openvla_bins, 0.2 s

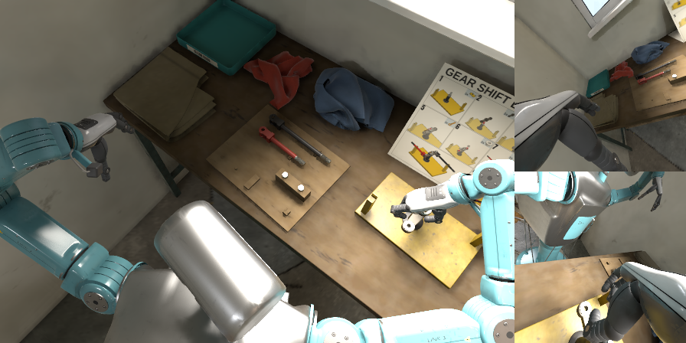R 372 113 888, 9 52 85, -98 -12 18, 23, tips 17 20 106, 16 73 108, 6 43 74. L -297 -42 792, 6 45 89, -24 87 -43, 96, tips 15 12 123, 21 -106 124, 4 -106 125. Base. Camera 1830, -5 -45 -89

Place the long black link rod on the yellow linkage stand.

127 123 118 139 122 128 60 128 128 128 128 128 128 128 128 128 128 128 128 128 128 128 255 128 128 128 128 128 128 128 128 128 128 128 128
